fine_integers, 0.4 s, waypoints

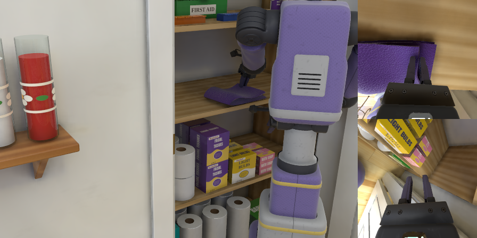R 361 82 787, 59 25 -77, 78 9 62, 21. L 492 204 923, 24 24 -94, 68 -73 -1, 9. Camera -1143 121 1357, 92 20 -34, 22 -98 0
36092,8214,78737,17247,20692,8698,2148,49209,20414,92324,-27579,-10870,-4764,890

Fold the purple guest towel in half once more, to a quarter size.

36092,8223,78728,17249,20696,8695,2148,49556,20084,92079,-27639,-10921,-4852,442
